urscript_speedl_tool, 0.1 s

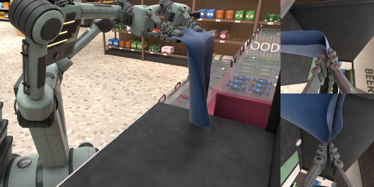R 92 117 627, 63 19 -75, 18 -98 -10, 3. L 173 124 740, 28 21 -94, 24 -96 -14, 3. Camera 1350, 0 41 91, 100 1 0

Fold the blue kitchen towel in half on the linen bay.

speedl(in_tool([0.006, 0.009, 0.048, 0.00, 0.00, 0.00]), a=5) # right
rq_move(254) # right
speedl(in_tool([0.038, 0.028, 0.035, 0.12, -0.01, -0.06]), a=5) # left
rq_move(255) # left
